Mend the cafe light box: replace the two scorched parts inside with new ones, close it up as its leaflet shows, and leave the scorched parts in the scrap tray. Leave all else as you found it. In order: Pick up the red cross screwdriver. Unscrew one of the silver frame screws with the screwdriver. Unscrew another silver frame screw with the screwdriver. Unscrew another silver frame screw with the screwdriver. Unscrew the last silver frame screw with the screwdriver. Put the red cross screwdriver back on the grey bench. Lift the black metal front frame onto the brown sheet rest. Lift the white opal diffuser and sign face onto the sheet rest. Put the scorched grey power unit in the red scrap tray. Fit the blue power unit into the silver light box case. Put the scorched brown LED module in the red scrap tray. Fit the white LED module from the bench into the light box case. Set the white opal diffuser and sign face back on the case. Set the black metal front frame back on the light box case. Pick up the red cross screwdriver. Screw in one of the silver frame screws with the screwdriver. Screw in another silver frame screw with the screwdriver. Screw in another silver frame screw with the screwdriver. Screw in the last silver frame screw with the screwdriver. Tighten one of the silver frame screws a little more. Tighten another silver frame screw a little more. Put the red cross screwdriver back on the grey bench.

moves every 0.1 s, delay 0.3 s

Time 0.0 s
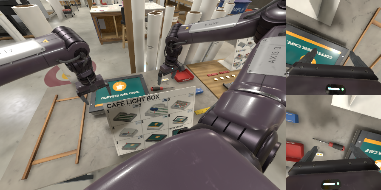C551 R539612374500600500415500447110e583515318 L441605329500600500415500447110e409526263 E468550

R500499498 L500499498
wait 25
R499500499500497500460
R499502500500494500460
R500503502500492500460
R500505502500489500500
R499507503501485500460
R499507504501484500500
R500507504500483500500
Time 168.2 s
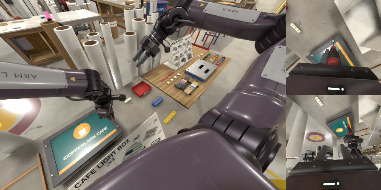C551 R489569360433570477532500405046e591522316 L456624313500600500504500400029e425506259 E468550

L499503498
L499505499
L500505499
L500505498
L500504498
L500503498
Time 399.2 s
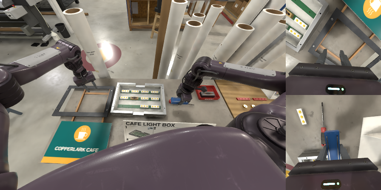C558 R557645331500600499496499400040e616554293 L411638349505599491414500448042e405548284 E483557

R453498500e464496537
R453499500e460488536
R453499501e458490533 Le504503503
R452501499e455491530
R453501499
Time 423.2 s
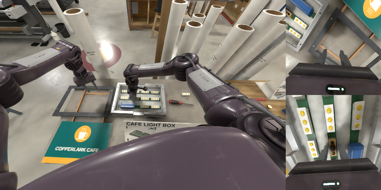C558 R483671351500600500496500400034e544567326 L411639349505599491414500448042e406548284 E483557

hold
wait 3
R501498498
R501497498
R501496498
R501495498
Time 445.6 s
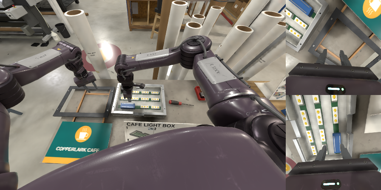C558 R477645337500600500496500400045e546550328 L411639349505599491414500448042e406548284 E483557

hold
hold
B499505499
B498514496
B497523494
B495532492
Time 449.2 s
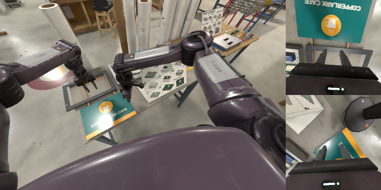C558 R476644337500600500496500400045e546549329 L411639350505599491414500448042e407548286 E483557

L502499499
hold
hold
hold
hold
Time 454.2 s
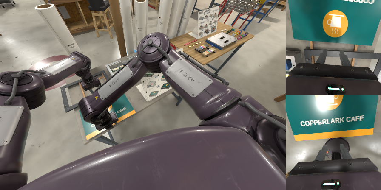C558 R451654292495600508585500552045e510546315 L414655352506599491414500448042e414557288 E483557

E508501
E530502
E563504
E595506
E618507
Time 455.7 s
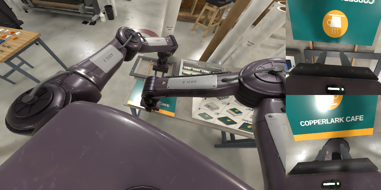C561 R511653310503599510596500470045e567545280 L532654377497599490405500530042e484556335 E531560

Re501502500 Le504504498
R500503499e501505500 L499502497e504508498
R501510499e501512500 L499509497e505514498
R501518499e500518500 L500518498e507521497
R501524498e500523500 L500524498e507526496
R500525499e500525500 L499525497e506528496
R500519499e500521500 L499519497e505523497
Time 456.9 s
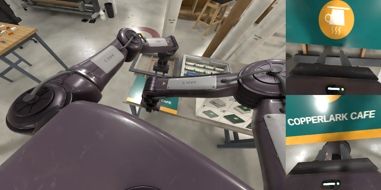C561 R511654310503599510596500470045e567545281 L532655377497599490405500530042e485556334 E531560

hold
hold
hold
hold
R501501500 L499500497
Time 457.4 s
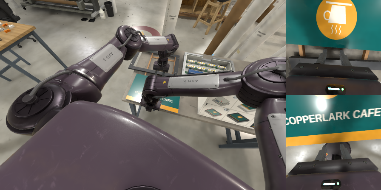C561 R511652310503599510596500470045e568544280 L532653377497599490405500530042e484555335 E531560

R502502501e504508500 L499500496
R502502501 L499500495e501503499
R502502501 L499501494
R502501501 L497501493
R501498502 L499497496
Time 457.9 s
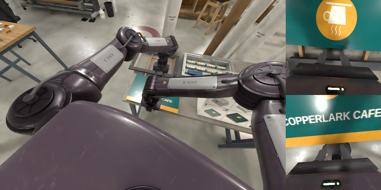C561 R512653311503599510596500471045e569546280 L532654376497599490405500530042e484555335 E531560

R501500500 L498499495
R500500500 L499499495
R501499501 L499499496
L499499496
R501499501 L498499495
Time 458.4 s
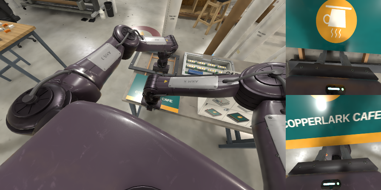C561 R512653312503599510596500470045e569547280 L531653375497599490405500530042e481554336 E531560

hold
hold
hold
hold
hold
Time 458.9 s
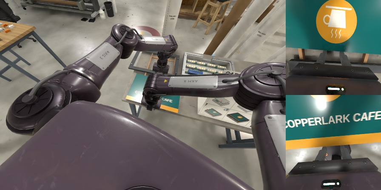C561 R512653312503600509596500471045e569547280 L531653375497600491405500530042e480554336 E531560

hold
R502498502 L499497495
R502493502e502497500 L499492495e505495498
R502487502e502491500 L499488495e506491498
R501488501e501490500 L499489494e506492497
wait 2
R502498502 L499499495
hold
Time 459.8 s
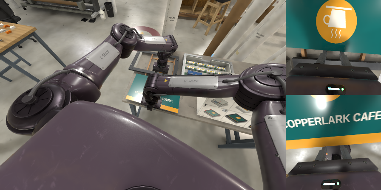C561 R512653312503600509596500471045e569548280 L531654375497600491405500530042e480554336 E531560

hold
hold
R502496502 L499497495
R502491502e501493500 L499492495e506497498
R502483502e501485500 L499483495e505489498
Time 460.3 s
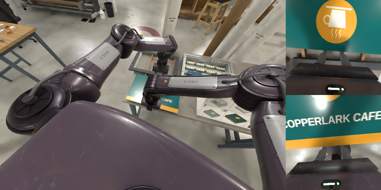C561 R512654312503600509596500471045e569548280 L531654375497600491405500530042e480554336 E531560

R502475501e501479500 L499476494e504482498
R502472501e502477500 L499473494e504479498
R501477501e501479500 L499477494e505483498
R501482502e500483500 L498482495e506487497
R502485502e499484500 L499486495e508487496
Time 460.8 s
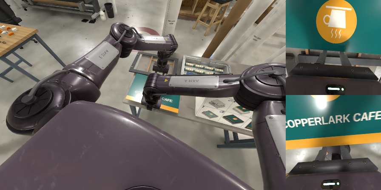C561 R512651312503600509596500471045e570547280 L531652375497600491405500530042e479553337 E531560

R502490502 L499492495
hold
hold
R502497502
hold
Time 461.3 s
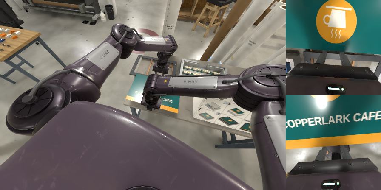C561 R512653312503600509596500471045e569548280 L531654375497600491405500530042e480554336 E531560

hold
R502497502 L499498495
R503497503 L499498496
R503497505 L500498497
R503497506 L500498498
R503497506 L500498499
R503498506 L500499498
R503498505 L500499498
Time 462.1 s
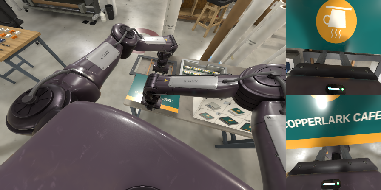C561 R512653312503600509596500471045e569548280 L531653375497600491405500530042e481554336 E531560

hold
R502497503
R502497502
hold
hold
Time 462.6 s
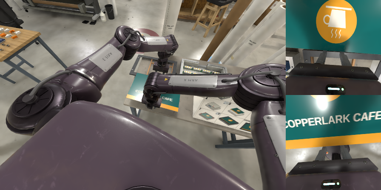C561 R513653314503600509596500471045e569548280 L532654377497600491405500530042e483555335 E531560

L499498495
B501500500
B503499500
B504499500
B506498500
L499498495 B507498500
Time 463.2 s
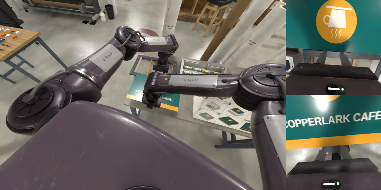C561 R513653314503600509596500471045e569548280 L532653377497600491405500530042e483555335 E531560

B508498500
B508498500
B509497500
B510497500
B510497500
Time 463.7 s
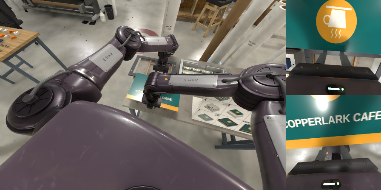C561 R513653314503600509596500471045e569548280 L532654377497600491405500530042e483555335 E531560

B510497500
B509497500
B509498500
B508498500
B507498500
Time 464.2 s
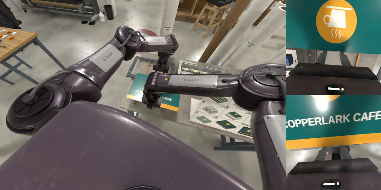C561 R513653314503600509596500471045e569548280 L532654377497600491405500530042e483555335 E531560

B506498500
B505499500
hold
B501499500
B501499500
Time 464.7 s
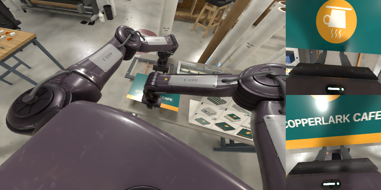C561 R513653314503600509596500471045e569548280 L532653377497600491405500530042e483555335 E531560

B502500500
B503500500
B504499500
B505498500
B507498500
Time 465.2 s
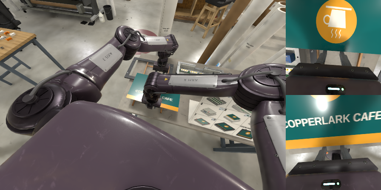C561 R513653314503600509596500471045e569548280 L532653377497600491405500530042e483555335 E531560

B508498500
B509498500
B509497501
B509497501
B510497500
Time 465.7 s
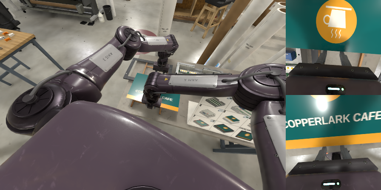C561 R513653314503600509596500471045e569548280 L532653377497600491405500530042e483555335 E531560

B510497499
B509497500
B508498500
B508498500
B507498500
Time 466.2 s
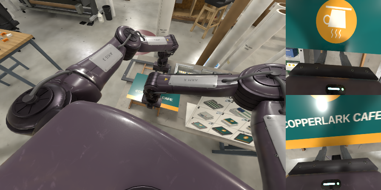C561 R513653314503600509596500471045e569548280 L532653377497600491405500530042e483555335 E531560

B506498500
B505499500
B504499500
hold
hold
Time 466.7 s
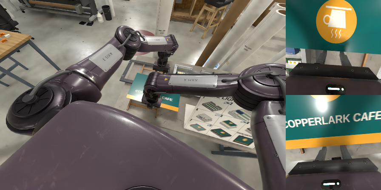C561 R513653314503600509596500471045e568548280 L532653377497600491405500530042e483555335 E531560

B501500500
B503499500
B504499500
B505499500
B507498500
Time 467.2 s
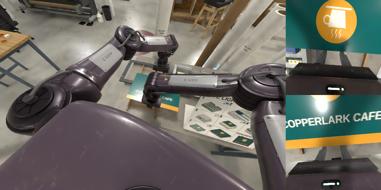C561 R513653314503600509596500471045e569548280 L532653377497600491405500530042e483555335 E531560

B509497500
B509497500
B509498500
B509498500
B510497500
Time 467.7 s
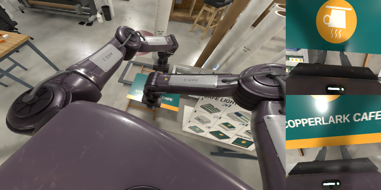C561 R513653314503600509596500471045e569548280 L532653377497600491405500530042e483555335 E531560

B510497501
B509497501
B508498500
B508498499
B507498500
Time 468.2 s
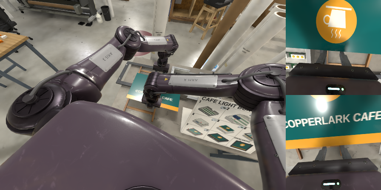C561 R513653314503600509596500471045e569548280 L532653377497600491405500530042e483555335 E531560

B505498500
B504499500
hold
hold
B501500500
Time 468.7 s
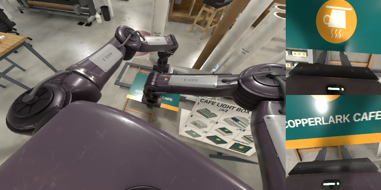C561 R513653314503600509596500471045e569548280 L532653377497600491405500530042e483555335 E531560

B502499500
B504499500
B505498500
B507498500
B508498500
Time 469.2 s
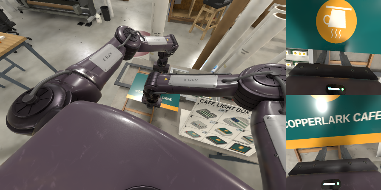C561 R513653314503600509596500471045e569548280 L532653377497600491405500530042e483555335 E531560

B508498500
B509497500
B509497500
B510497500
B510498500
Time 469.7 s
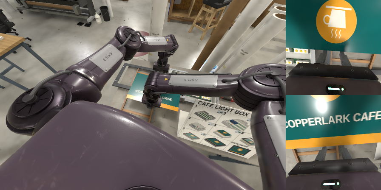C561 R513653314503600509596500471045e569548280 L532654377497600491405500530042e483555335 E531560

B509498500
B509497500
B508497500
B507498500
B506499500
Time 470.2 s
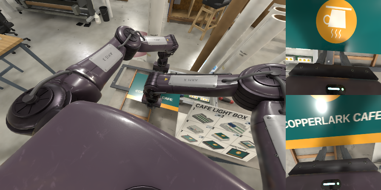C561 R513653314503600509596500471045e569548280 L532654377497600491405500530042e483555335 E531560

B505499500
hold
B502499500
hold
B501500500
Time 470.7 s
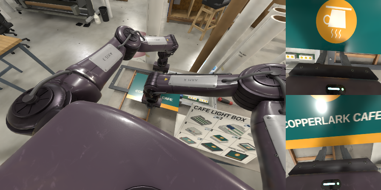C561 R513653314503600509596500471045e569548280 L532654377497600491405500530042e483555335 E531560

B502499500
B504499500
B506498501
B507498500
B508498500
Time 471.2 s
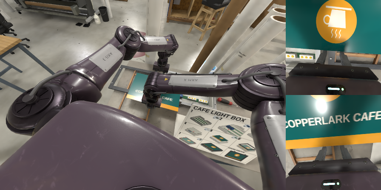C561 R513653314503600509596500471045e569548280 L532653377497600491405500530042e483555335 E531560

B509498500
B510497500
B510497500
B509497500
B509497500
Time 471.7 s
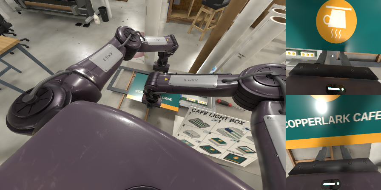C561 R513653314503600509596500471045e569548280 L532653377497600491405500530042e483555335 E531560

B509498500
B509498500
B508498500
B507498500
B506498500
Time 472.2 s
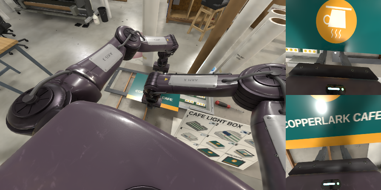C561 R513653314503600509596500471045e569548280 L532653377497600491405500530042e483555335 E531560

B505498500
hold
B501500500
hold
B502500500
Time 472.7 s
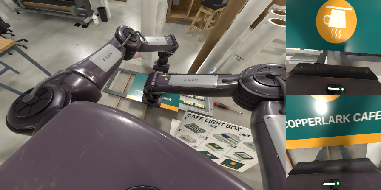C561 R513653314503600509596500471045e568548280 L532654377497600491405500530042e483555335 E531560

B503499500
B505499500
B506498500
B507498500
B508498500
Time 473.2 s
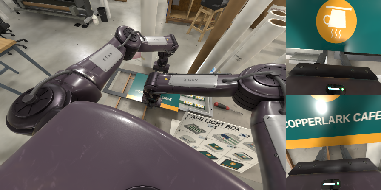C561 R513653314503600509596500471045e569548280 L532653377497600491405500530042e484555335 E531560

B509497500
B509497500
B510497500
B510497500
B510497501
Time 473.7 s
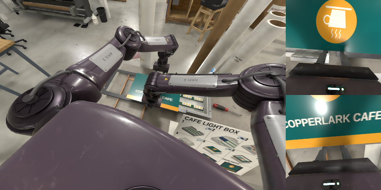C561 R513653314503600509596500471045e569548280 L532653377497600491405500530042e483555334 E531560

B509498500
B508498500
B507498500
B507498500
B506498500
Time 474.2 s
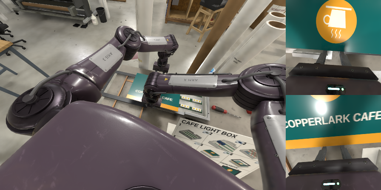C561 R513653314503600509596500471045e568548279 L532654377497600491405500530042e483555334 E531560

B504499500
hold
hold
B502499500
B504499500
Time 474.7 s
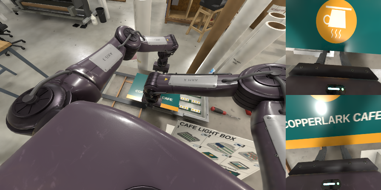C561 R513653314503600509596500471045e568548280 L531654377497600491405500530042e482555335 E531560

B506498500
B507498500
B509498500
B509498500
B507498500
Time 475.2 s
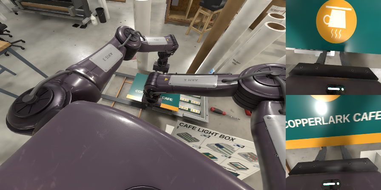C561 R513653314503600509596500471045e569548280 L532653377497600491405500530042e483555335 E531560

B505498500
B503499500
B502497500
B503488500
B507474500
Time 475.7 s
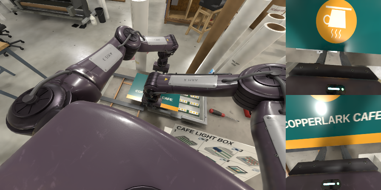C561 R513653314503600509596500471045e569548280 L532653377497600491405500530042e483555335 E531560

B511460500
B514450499
B515445499
B515444499
B514448500
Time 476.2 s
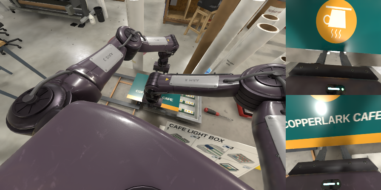C561 R514653314503600509596500471045e568548280 L533653377497600491405500530042e482555335 E532560

B512456500
B509468500
B505481500
hold
hold
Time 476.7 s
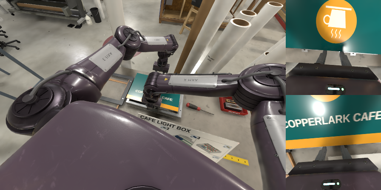C561 R512653314502600509596500471045e567548281 L531653377497600491405500530042e481555336 E531560

hold
hold
hold
hold
hold
